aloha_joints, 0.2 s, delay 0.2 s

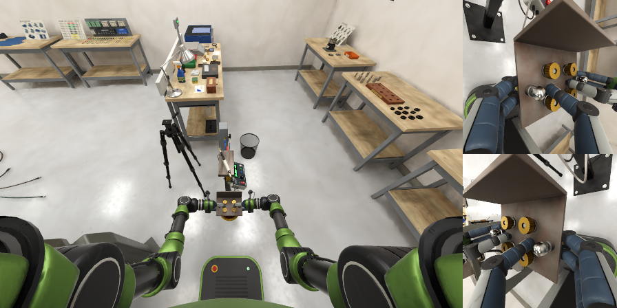R joints 1 3 59 81 -83 53, 442 -36 11, 13 62 -78, 7 -79 -61, 23, tips 0 -17 145, 12 27 149, -12 19 147. L joints 6 0 62 80 -84 53, 441 62 14, 18 -60 -78, -5 -79 60, 27, tips 0 18 145, 12 -30 149, -12 -22 147. Torso joints 789. Base. Head 0 52. Camera 107 0 969, 62 0 -78, 0 -100 0
[0.099, 0.005, 1.086, 1.389, -1.468, 0.918, 0.21, 0.000, 0.018, 0.145, 0.012, -0.030, 0.149, -0.012, -0.022, 0.147, 0.026, 0.047, 1.022, 1.407, -1.447, 0.929, 0.18, 0.000, -0.017, 0.145, 0.012, 0.027, 0.149, -0.012, 0.019, 0.147, 0.789, 0.000, 0.000, 0.000, 0.001, 0.901]

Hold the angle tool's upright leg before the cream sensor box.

[0.094, -0.006, 1.113, 1.379, -1.466, 0.927, 0.10, 0.000, 0.018, 0.145, 0.012, -0.017, 0.147, -0.012, -0.017, 0.146, 0.020, 0.037, 1.051, 1.395, -1.443, 0.941, 0.06, 0.000, -0.018, 0.146, 0.012, 0.016, 0.146, -0.012, 0.013, 0.146, 0.790, 0.000, 0.000, 0.000, -0.001, 0.901]
